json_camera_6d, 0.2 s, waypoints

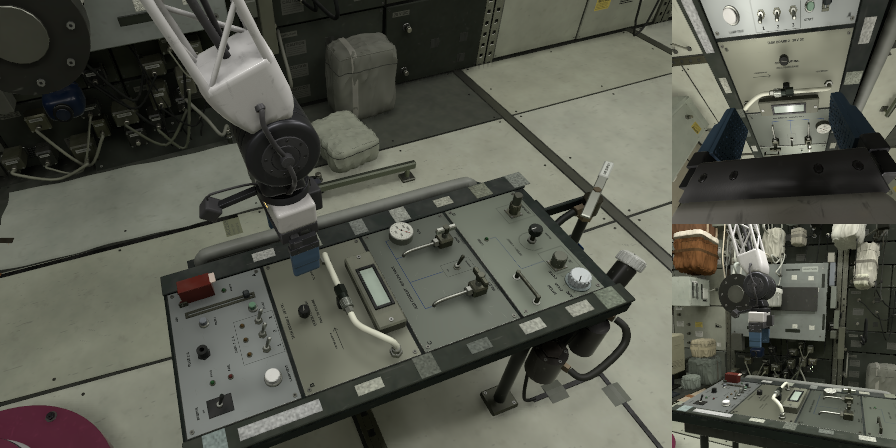R -65 24 713, 5 69 72, -42 -64 64, 94. Camera 735, -5 -69 -72
{"arm": {"position": [-0.065, 0.024, 0.713], "rotation": [-0.905, 0.336, -0.262, -0.423, -0.638, 0.643], "gripper": 0.094}}

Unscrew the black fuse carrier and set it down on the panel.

{"done": true}
